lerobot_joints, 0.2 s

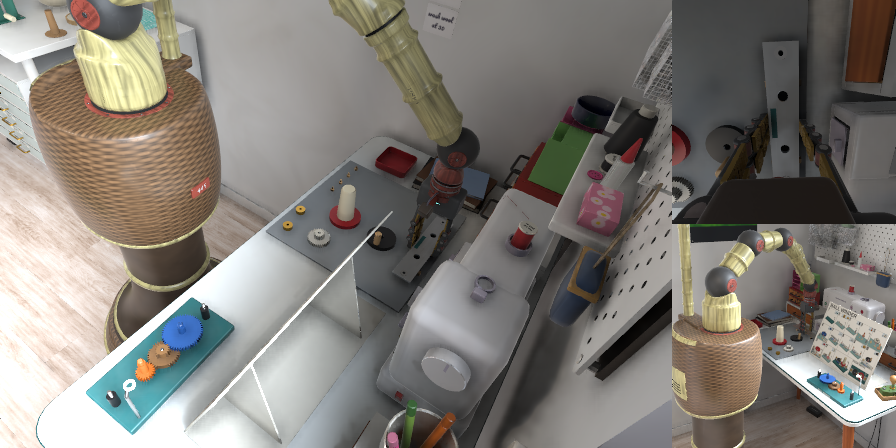R joints -15 53 28 58 0 41 -69, 724 192 787, 0 0 -100, 99 -10 0, 47. Torso joints 287. Base. Camera 821 -559 1542, -29 64 -71, 87 49 8
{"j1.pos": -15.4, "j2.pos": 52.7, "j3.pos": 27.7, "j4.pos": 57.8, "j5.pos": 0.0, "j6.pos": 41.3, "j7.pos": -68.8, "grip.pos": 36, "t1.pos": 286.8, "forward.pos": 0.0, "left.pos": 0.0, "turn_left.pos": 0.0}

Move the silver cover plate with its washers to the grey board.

{"j1.pos": -15.4, "j2.pos": 52.9, "j3.pos": 27.7, "j4.pos": 57.7, "j5.pos": 0.0, "j6.pos": 41.2, "j7.pos": -68.9, "grip.pos": 29, "t1.pos": 286.8, "forward.pos": 0.0, "left.pos": 0.0, "turn_left.pos": 0.0}
